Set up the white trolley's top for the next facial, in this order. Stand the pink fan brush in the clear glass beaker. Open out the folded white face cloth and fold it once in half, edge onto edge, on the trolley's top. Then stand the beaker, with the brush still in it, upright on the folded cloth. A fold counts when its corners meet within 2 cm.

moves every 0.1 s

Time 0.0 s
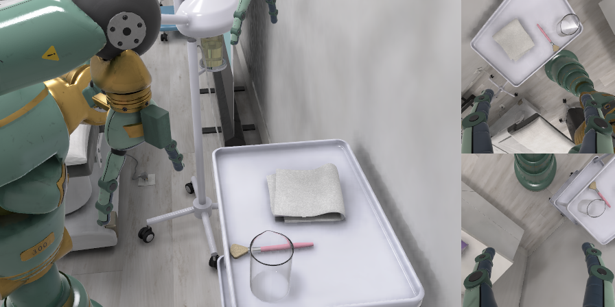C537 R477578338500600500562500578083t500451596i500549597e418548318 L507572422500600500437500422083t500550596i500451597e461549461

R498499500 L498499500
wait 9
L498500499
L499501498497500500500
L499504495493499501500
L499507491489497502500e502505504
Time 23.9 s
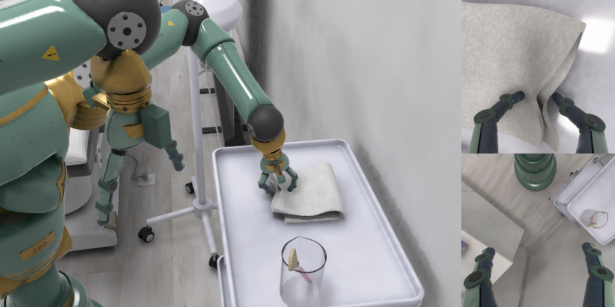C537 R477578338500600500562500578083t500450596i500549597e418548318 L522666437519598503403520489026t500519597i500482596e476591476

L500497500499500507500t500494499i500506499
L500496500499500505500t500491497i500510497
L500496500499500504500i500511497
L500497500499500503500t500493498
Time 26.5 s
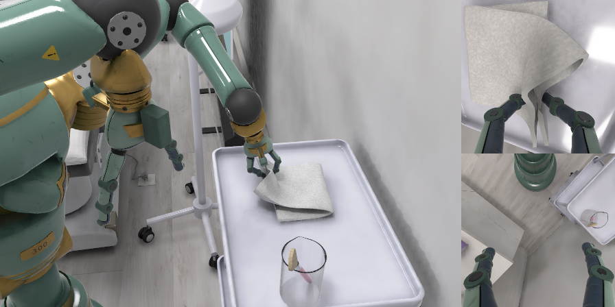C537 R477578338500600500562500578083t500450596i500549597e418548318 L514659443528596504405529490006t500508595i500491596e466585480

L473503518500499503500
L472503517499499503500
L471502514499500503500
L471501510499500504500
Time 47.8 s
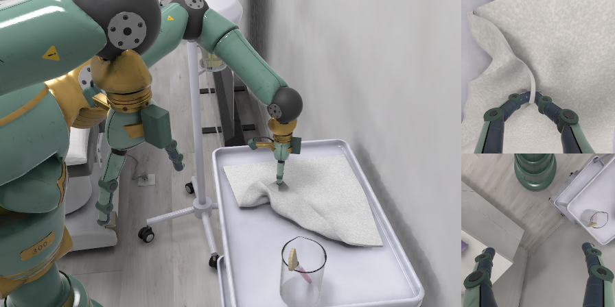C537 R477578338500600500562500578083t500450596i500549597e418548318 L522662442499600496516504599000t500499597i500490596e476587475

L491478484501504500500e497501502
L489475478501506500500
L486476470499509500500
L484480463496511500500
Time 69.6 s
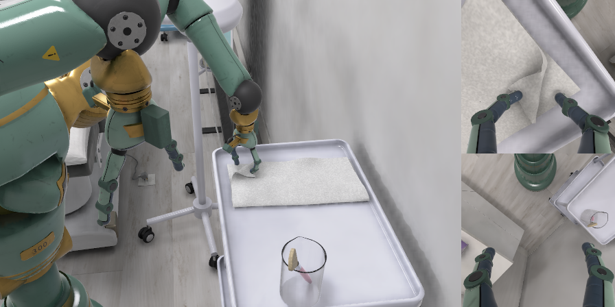C537 R477578338500600500562500578083t500450596i500549597e418548318 L504664456500600500425500566032t500522596i500479596e466576477

hold
L499498500
L499491500
L499483500
L499476499
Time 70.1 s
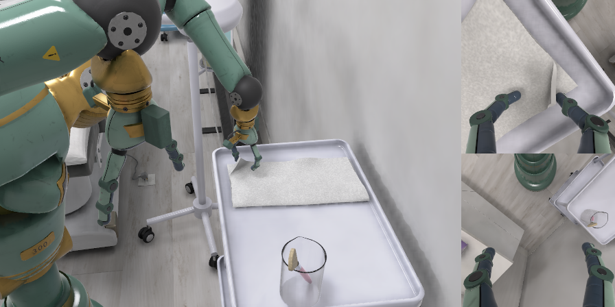C537 R477578338500600500562500578083t500450596i500549597e418548318 L504662456500600500425500566033t500523597i500478597e464574478

L500473496t500506500i500494500
L505473488497500502500t500518500i500482500
L510475478494499505500t500526500i500474500
L516477467491499508500t500519500i500478500
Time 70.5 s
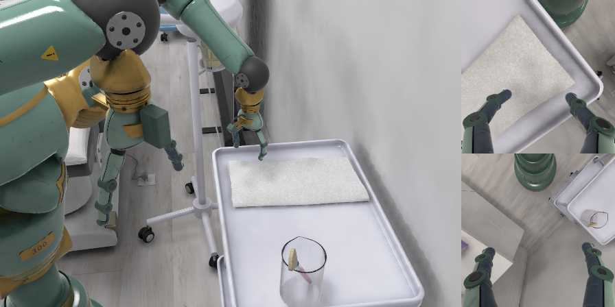C537 R477578338500600500562500578083t500450596i500549597e418548318 L506651452498600497425500566054t500533597i500468597e462572478

L520477460489499509500t500511499
L521478456488499509500
L521478456488499509500
L521481457489499509500
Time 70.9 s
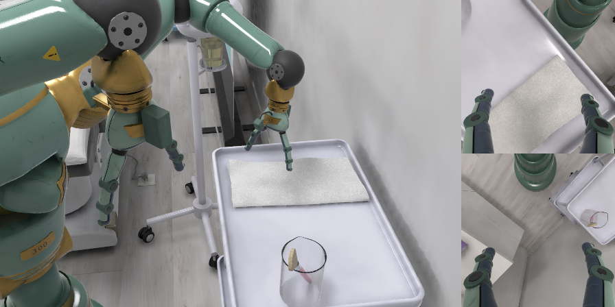C537 R477578338500600500562500578083t500450596i500549597e418548318 L516640432483596479424500565083t500549597i500450597e473581475

L520484457489499509500
L519487458490499508500
L519489460491499507500
L519491461491499507500
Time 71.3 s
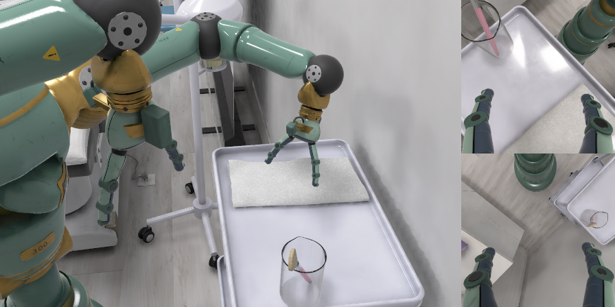C537 R477578338500600500562500578083t500450596i500549597e418548318 L525635413471589465423500564083t500549596i500450597e487597467

L518492460491499507500e528531465
L518493461492499507500
L517493463492499506500
L512495471494499505500
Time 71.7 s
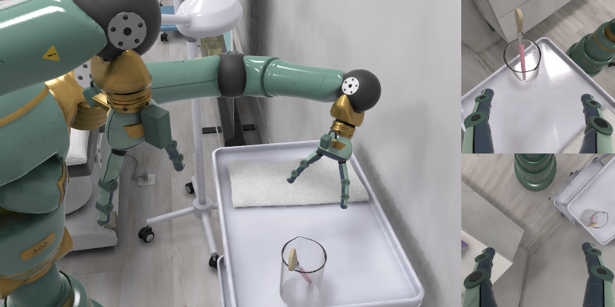C537 R477578338500600500562500578083t500450596i500549597e418548318 L533631396462580453422500563083t500549596i500450597e497608451

L508496481496500503500
L503498491
L499499497499500500500
R498500500
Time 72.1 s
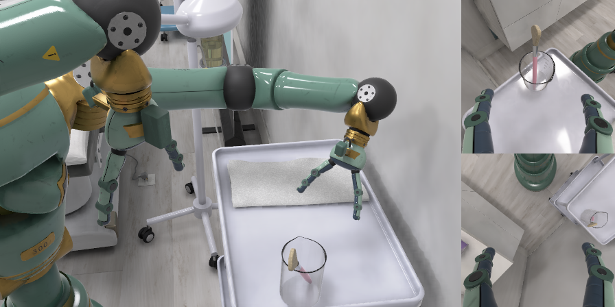C537 R477578338500600500562500578083t500450596i500549597e418548318 L535631391460577450422500563083t500549596i500450597e500610446

hold
hold
L497504497
L494510495
L491517491
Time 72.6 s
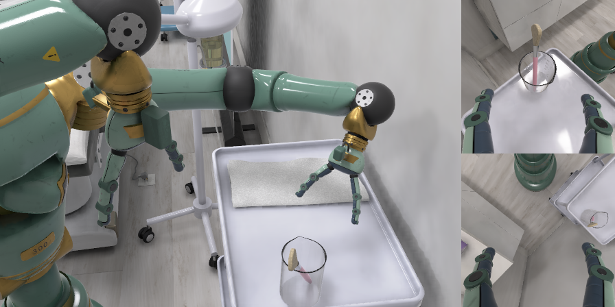C537 R477578338500600500562500578083t500450596i500549597e418548318 L535632390460577450422500563083t500549596i500450597e500611446

L489522489
L488524487
L488524487
L489521489499499500500
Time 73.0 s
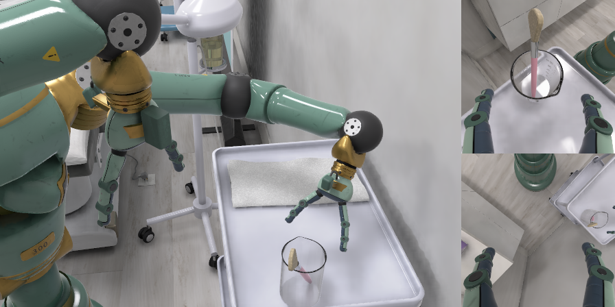C537 R477578338500600500562500578083t500450596i500549597e418548318 L531642385460577450422500563083t500549596i500450597e498615446

L490517490
L490514490
L491513490
L492512492
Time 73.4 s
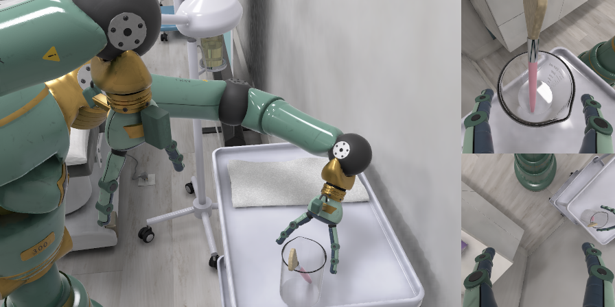C537 R477578338500600500562500578083t500450596i500549597e418548318 L527651380460576449422500562083t500549596i500450597e498618446

L493510494
L495505496
hold
hold
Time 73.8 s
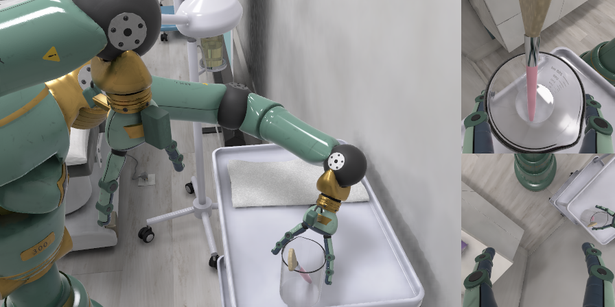C537 R477578338500600500562500578083t500450596i500549597e418548318 L525653378460576449421500562083t500549596i500450597e497620445

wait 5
Lt500496500i500506500
Lt500488500i500512500
hold
Lt500490499i500510499
Lt500495500i500499500
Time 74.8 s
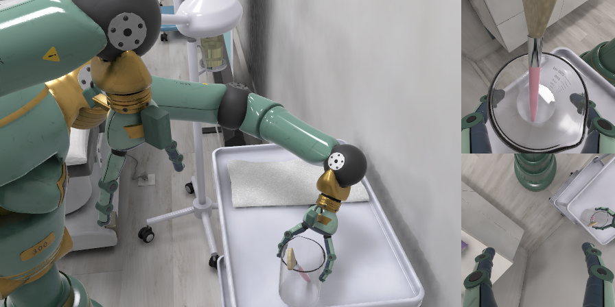C537 R477578338500600500562500578083t500450596i500549597e418548318 L525653378460576449422500562065t500538596i500462597e497620445

Lt500496502i500513501
Lt500487502i500527499
Lt500481500i500537494
Lt500479499i500533495
Lt500476497i500534493
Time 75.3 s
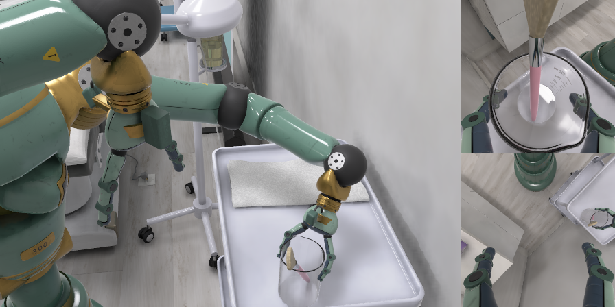C537 R477578338500600500562500578083t500450596i500549597e418548318 L525653378460576449421500562062t500537597i500464598e497620445

L498498500
L498492500i500535493
L499485500
L499480500
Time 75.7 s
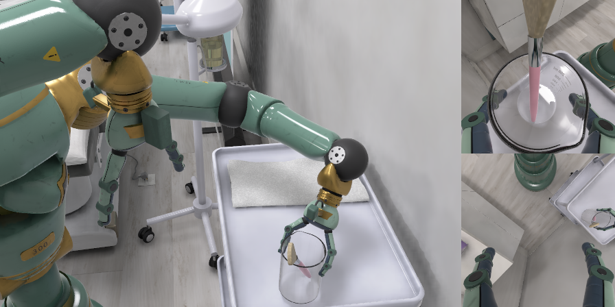C537 R477578338500600500562500578083t500450596i500549597e418548318 L525650378460576449422500562062t500537597i500464597e498619445

L498477500
L498478500
L498481500
L498489500
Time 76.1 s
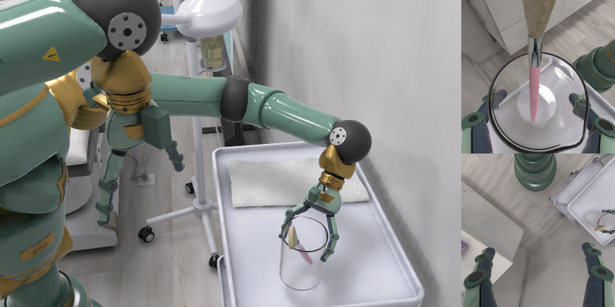C537 R477578338500600500562500578083t500450596i500549597e418548318 L525641378460576449421500562062t500537597i500464597e498616446

hold
L499498500
hold
L498499501
L498499508500499500500
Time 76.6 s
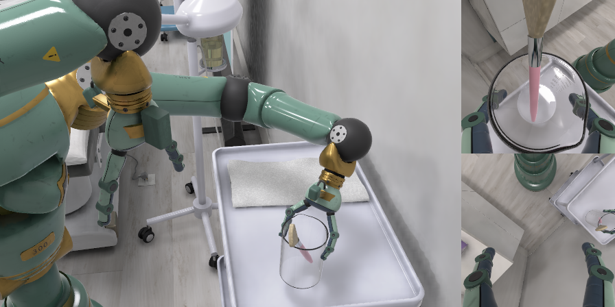C537 R477578338500600500562500578083t500450596i500549597e418548318 L525641379460576449421500562062t500537597i500464597e498616446

L499499516500497500500
L500499528500495500500
L500498537500493500500
L500498543500492499500
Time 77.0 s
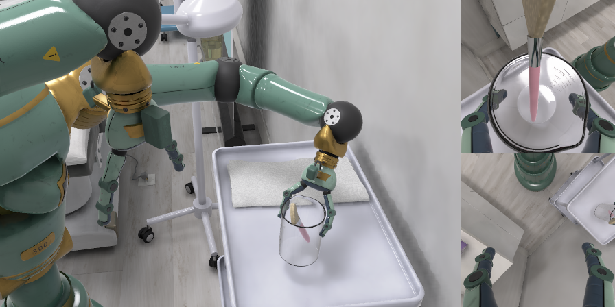C537 R477578338500600500562500578083t500450596i500549597e418548318 L526641392465576446416500555062t500537597i500464597e494611455

L500498544500492500500
L500499544500492500500
L501499544501492500500
L500499544501492500500
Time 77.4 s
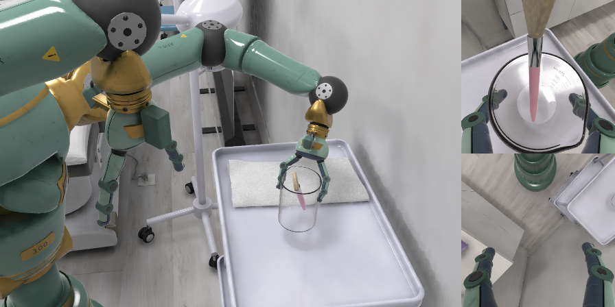C537 R477578338500600500562500578083t500450596i500549597e418548318 L527641411471577443410500544062t500537597i500464597e487598467

L500499544500492500500
L500498544500492500500e487478509
L500498544500492500500
L500499544500491500500
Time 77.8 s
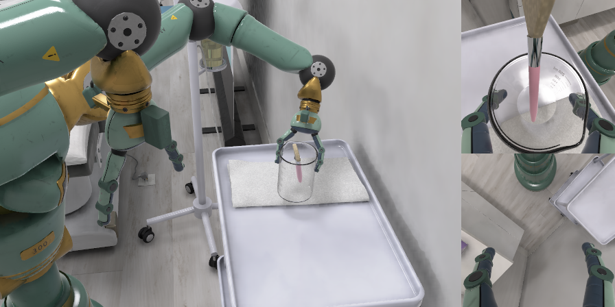C537 R477578338500600500562500578083t500450596i500549597e418548318 L528641431479577439405500533062t500537597i500464597e480587472

L501499544500491500500
L500500541500492499500
L500503536501493499500
L499511524501495500500e500508502
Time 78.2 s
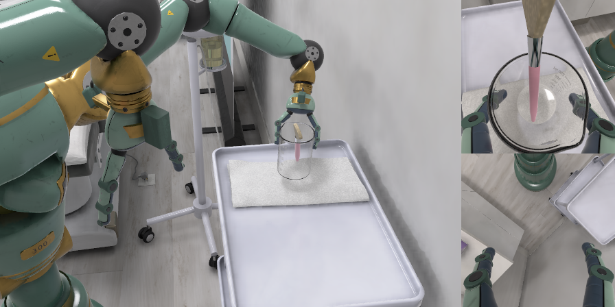C537 R477578338500600500562500578083t500450596i500549597e418548318 L529642447487577438402500521062t500537597i500464597e477583474

L499517513e503514501
L499516505500500500500
L498512501
L498509499
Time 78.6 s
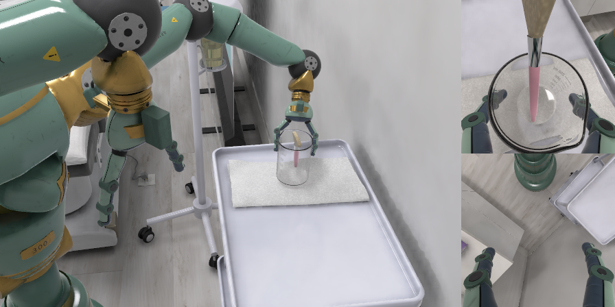C537 R477578338500600500562500578083t500450596i500549597e418548318 L529649450487577437402500521062t500537597i500464597e478587474

L498506499
L498503500
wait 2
Lt500483500i500527497
Lt500494500i500510500
Lt500501500i500499500
Lt500503500i500497500
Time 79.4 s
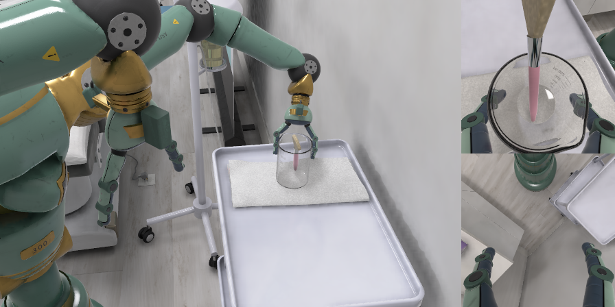C537 R477578338500600500562500578083t500450596i500549597e418548318 L529651450487577437402500521064t500538597i500462597e478588473

Lt500505500i500495500
Lt500511500i500489500
Li500491500
L499500500
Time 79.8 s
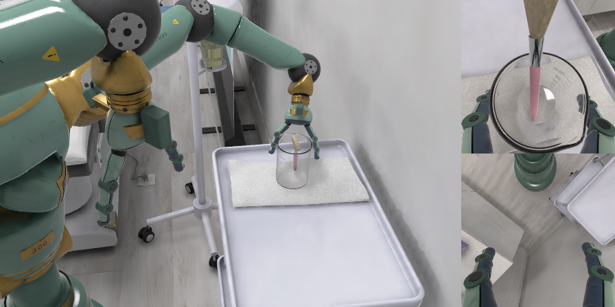C537 R477578338500600500562500578083t500450596i500549597e418548318 L529651450487577437402500521083t500548597i500452597e478588473

hold
hold
L498498500
L499493504
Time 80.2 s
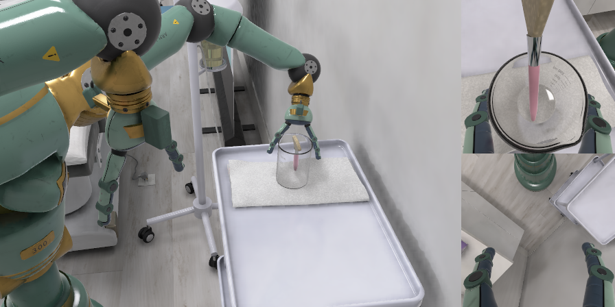C537 R477578338500600500562500578083t500450596i500549597e418548318 L529651450487577437402500521083t500550597i500451597e479589473

L500488508
L501484512
L502480515
L502478516
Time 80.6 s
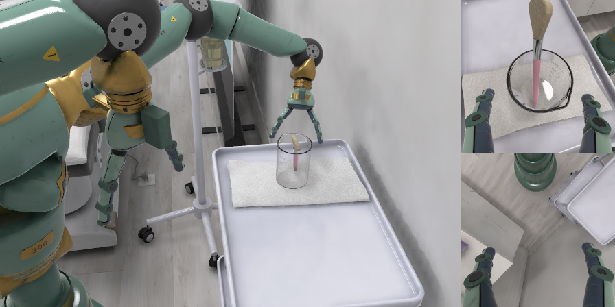C537 R477578338500600500562500578083t500450596i500549597e418548318 L531645455487577437402500521083t500550597i500451597e478587474

L501477515
L501474513
L501471512
L500467510
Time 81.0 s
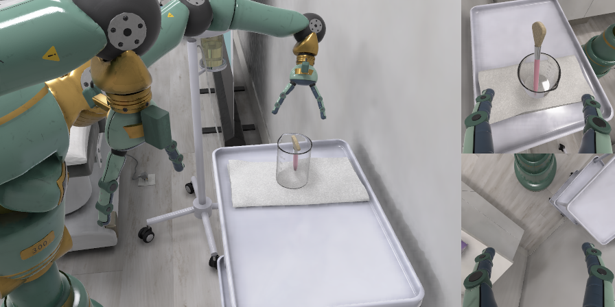C537 R477578338500600500562500578083t500450596i500549597e418548318 L532632461487577438402500521083t500550597i500451597e477586474

L499466508
L499471505
L499480503
L499490501
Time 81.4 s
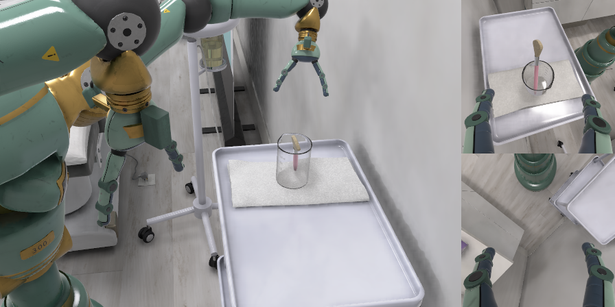C537 R477578338500600500562500578083t500450596i500549597e418548318 L532622464487577438402500521083t500550597i500451597e477584474

hold
hold
hold
hold
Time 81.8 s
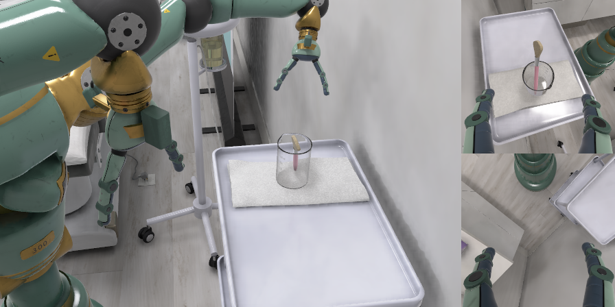C537 R477578338500600500562500578083t500450596i500549597e418548318 L533621463487577437402500521083t500550597i500451597e477584474

hold
hold
hold
hold
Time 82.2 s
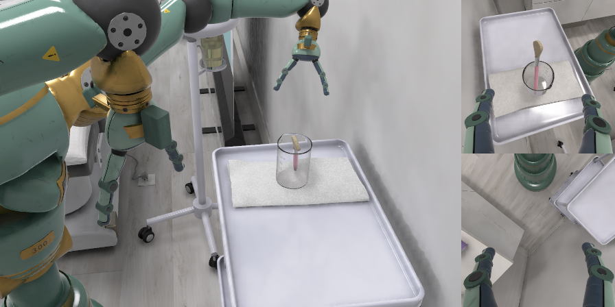C537 R477578338500600500562500578083t500450596i500549597e418548318 L533621463487577437402500521083t500550597i500451597e477584474

done
